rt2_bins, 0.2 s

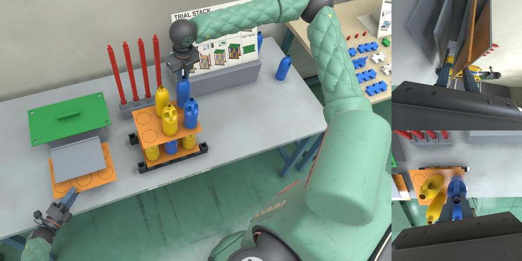R 701 -132 1128, -1 -1 -100, -21 -98 1, 18. L 765 410 813, 35 -94 0, 0 0 100, 30. Base. Camera 148 415 1997, 35 -40 -85, -71 -70 4

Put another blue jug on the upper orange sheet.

0 129 129 122 128 128 128 255 128 127 129 128 128 128 185 128 128 128
